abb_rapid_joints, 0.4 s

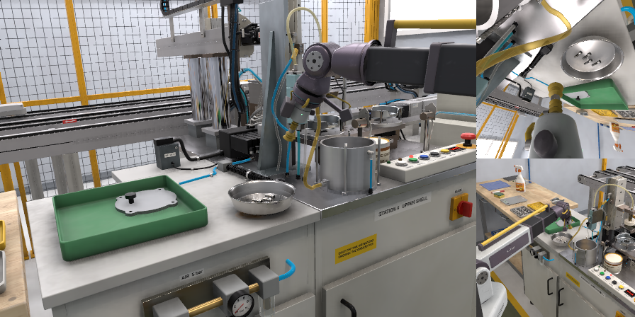R joints 27 95 79 90 0 -66 -41, 706 -340 145, 43 -22 -88, -17 94 -31, 40. Torso joints 630. Camera 577 538 338, 26 -93 -26, -96 -26 -6
MoveAbsJ [27.4,94.8,78.8,89.7,0.3,-66.3,-41.3], vmax, fine, tool0;
g_MoveTo 40.0;
Set_torso [630.0];

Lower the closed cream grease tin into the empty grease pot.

MoveAbsJ [33.7,97.4,48.5,59.1,-0.1,-70.6,-43.8], vmax, fine, tool0;
